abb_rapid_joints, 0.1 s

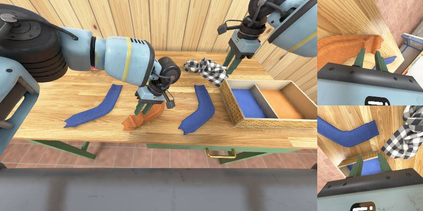R joints 124 41 -78 78 -91 104 -47, 598 -296 964, 0 0 -100, 99 -10 0, 44. L joints 133 2 -117 85 -66 99 -78, 445 77 850, -26 51 -82, -37 73 57, 29. Torso joints 352. Base. Head 0 55. Camera 205 0 1242, 57 0 -82, 0 -100 0
T_ROB_R: MoveAbsJ [123.6,41.5,-78.4,78.3,-90.8,103.7,-47.2], vmax, fine, tool0;
T_ROB_R: g_MoveTo 44.0;
T_ROB_L: MoveAbsJ [133.4,2.2,-117.3,84.6,-66.0,99.4,-78.2], vmax, fine, tool0;
T_ROB_L: g_MoveTo 29.3;
Set_torso [352.0];
Set_base [0.0,0.0,0.0];
Set_head [0.1,55.0];

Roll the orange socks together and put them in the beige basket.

T_ROB_L: MoveAbsJ [135.1,8.1,-115.2,92.5,-68.9,92.6,-75.7], vmax, fine, tool0;
T_ROB_L: g_MoveTo 32.3;
Set_base [0.1,0.0,0.0];
